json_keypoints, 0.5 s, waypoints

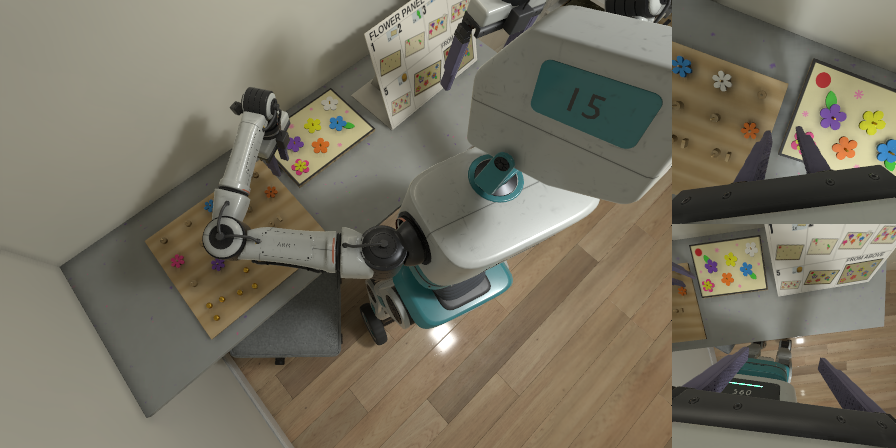R 290 -93 373, 0 0 -100, 0 -100 0, 128. L 451 333 67, 0 -1 -100, 68 -73 1, 44. Base. Camera -86 390 930, 33 -13 -94, -43 -90 -2
{"right": {"points": [289.8, -92.8, 493.3, 289.8, -18.8, 373.3, 289.8, -166.8, 373.2]}, "left": {"points": [450.8, 333.9, 187.1, 472.8, 309.9, 67.2, 429.1, 356.6, 66.9]}, "base": [0.0, 0.0, 0.000]}

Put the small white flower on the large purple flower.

{"right": {"points": [289.7, -93.0, 493.4, 289.7, -19.0, 373.4, 289.7, -167.0, 373.4]}, "left": {"points": [460.8, 479.6, 179.1, 480.2, 454.9, 58.9, 440.8, 505.3, 59.2]}}
